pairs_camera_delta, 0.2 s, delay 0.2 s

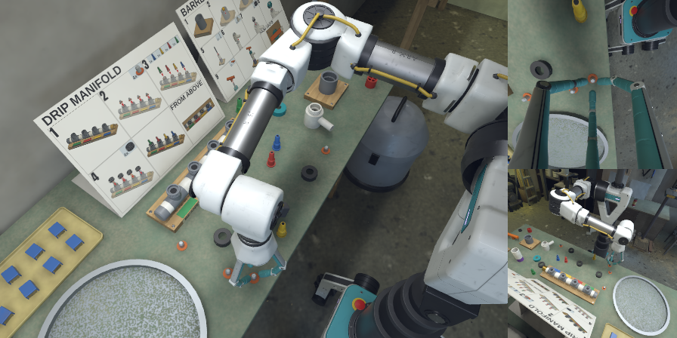R -1 222 796, -1 57 82, 32 78 -54, 22, tips 0 -18 199, 15 9 199, -14 9 199. Base. Camera 827, 1 -57 -82

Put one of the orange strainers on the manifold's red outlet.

position x=+1 y=+5 z=+8 grip=+4 thumb thumb_x=+0 thumb_y=-1 thumb_z=+0 index index_x=+1 index_y=+1 index_z=+1 middle middle_x=-1 middle_y=+1 middle_z=+1 | base forward=+0 left=+0 turn_left=+0.0
